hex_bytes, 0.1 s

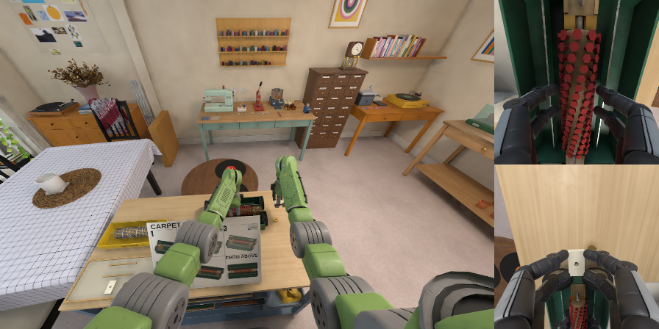R 165 711 528, 0 100 0, 10 0 -100, 21, tips 19 -19 146, 18 18 145, -18 18 146, -18 -19 146. L -67 764 503, 0 100 0, -11 0 99, 56, tips 19 36 146, 18 -36 146, -18 -36 147, -18 36 147. Base. Camera 1703, 0 65 76, 100 0 0

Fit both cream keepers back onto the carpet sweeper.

800800800800800800F388008008008008008008008008008008008008047FF7EE8008008008C9800800800800800800800800800800800800800800800
